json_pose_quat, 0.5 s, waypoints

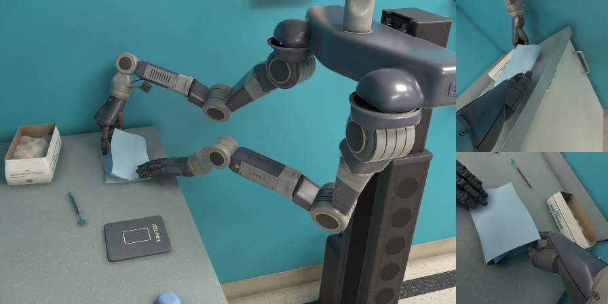R 524 -481 900, -14 -9 -99, 82 55 -16, 0, tips 33 78 94, 29 110 122, 5 40 64, -10 38 59, -22 38 55. L 402 -248 845, 21 -20 -96, -68 67 -29, 30, tips 56 -104 74, 26 -144 97, 4 -153 102, -18 -144 99, -40 -121 88. Camera 604 929 1584, -26 -85 -46, -96 29 1
{"right": {"position": [0.524, -0.481, 0.900], "rotation": [0.039, -0.471, -0.878, 0.072], "gripper": 0.000, "thumb": [0.033, 0.078, 0.094], "index": [0.029, 0.110, 0.122], "middle": [0.005, 0.040, 0.064], "ring": [-0.010, 0.038, 0.059], "little": [-0.022, 0.038, 0.055]}, "left": {"position": [0.402, -0.248, 0.845], "rotation": [0.059, -0.384, 0.912, -0.136], "gripper": 0.030, "thumb": [0.056, -0.104, 0.074], "index": [0.026, -0.144, 0.097], "middle": [0.004, -0.153, 0.102], "ring": [-0.018, -0.144, 0.099], "little": [-0.040, -0.121, 0.088]}}

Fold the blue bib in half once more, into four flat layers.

{"right": {"position": [0.524, -0.481, 0.898], "rotation": [0.041, -0.470, -0.878, 0.078], "index": [0.028, 0.110, 0.121], "ring": [-0.010, 0.038, 0.058]}, "left": {"position": [0.402, -0.248, 0.855], "rotation": [0.054, -0.384, 0.913, -0.128], "gripper": 0.027, "index": [0.027, -0.144, 0.097], "middle": [0.005, -0.148, 0.108], "ring": [-0.018, -0.144, 0.098], "little": [-0.040, -0.123, 0.085]}}
